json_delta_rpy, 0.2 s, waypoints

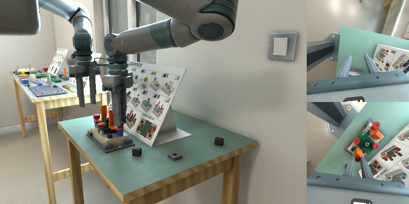R 348 -85 91, 0 0 -100, 83 55 0, 23. L 331 191 100, 0 0 -100, 94 34 0, 50. Base. Camera -1 -801 367, 55 80 -25, 83 -56 0

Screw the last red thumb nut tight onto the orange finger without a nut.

{"right": {"position": {"x": 1.5, "y": -0.4, "z": -0.2}, "rotation": {"roll": 0.0, "pitch": -0.2, "yaw": -5.3}, "grip": 0.09}, "left": {"position": {"x": 0.1, "y": 0.0, "z": -0.1}}, "base": {"forward": 0.1, "left": -0.1, "turn_left": 0.0}}
